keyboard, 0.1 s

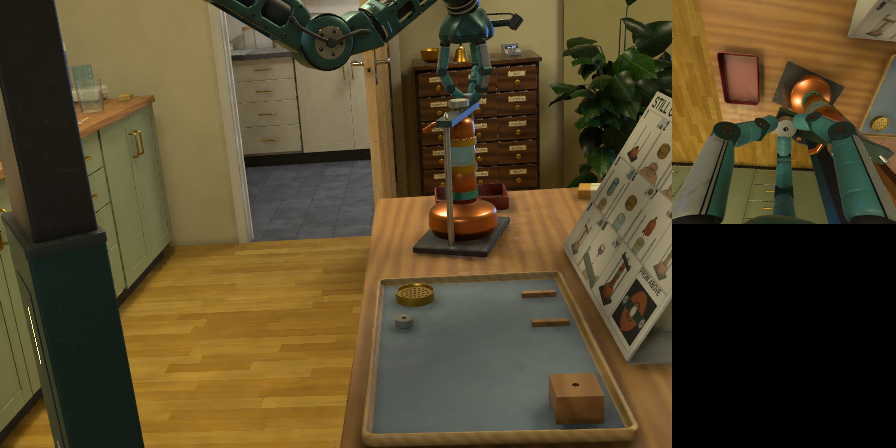R 230 223 1449, 0 100 0, -52 0 -86, 20, tips 0 -17 152, 18 10 153, -14 8 153. Base. Camera 484, -3 30 95, 100 9 0

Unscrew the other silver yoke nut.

> q8 x15
